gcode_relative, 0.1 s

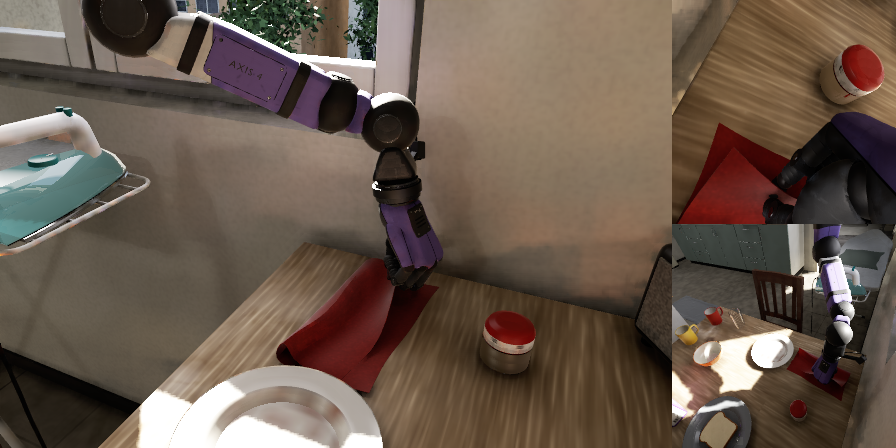R 187 -331 46, 12 39 -91, -27 -87 -41, 0, tips 17 42 121, 21 56 121, 6 37 87, -9 31 78, -18 32 70. Base. Camera -432 -495 466, 82 35 -46, 40 -92 2

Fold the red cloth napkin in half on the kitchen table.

G91 G1 X-0.8 Y-7.0 Z-2.4
